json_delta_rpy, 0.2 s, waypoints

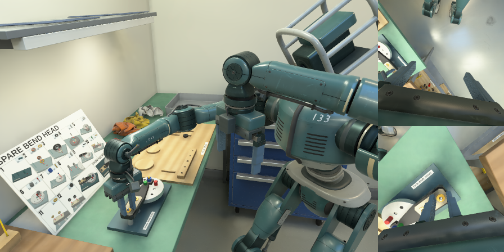R 626 -212 79, 1 1 -100, 95 32 1, 25. L 414 47 327, 0 0 -100, 0 100 0, 110. Base. Camera 779 442 662, -46 -78 -43, -85 53 -4

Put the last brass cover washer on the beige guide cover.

{"right": {"position": {"x": -0.7, "y": -0.4, "z": -2.2}, "rotation": {"roll": -0.1, "pitch": 0.1, "yaw": 0.0}, "grip": 0.26}, "left": {"position": {"x": 0.2, "y": -0.1, "z": 0.0}}, "base": {"forward": -0.3, "left": -0.3, "turn_left": 0.0}}
